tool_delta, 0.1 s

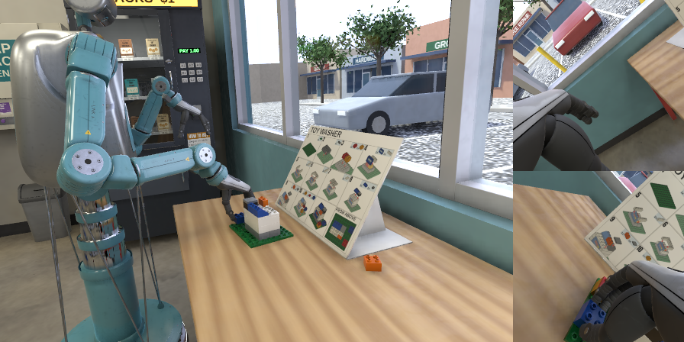R -75 350 896, 1 100 0, 90 -1 43, 26, tips 15 27 124, 21 67 125, 4 68 125. L -261 142 1290, 0 100 0, -88 0 -47, 96, tips 15 12 123, 21 -106 124, 4 -106 125. Base. Camera 385, -2 24 97, 100 7 0

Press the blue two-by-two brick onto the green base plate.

R495499502500502499485t502524492i499484495m500491497 L500500500 B500500500
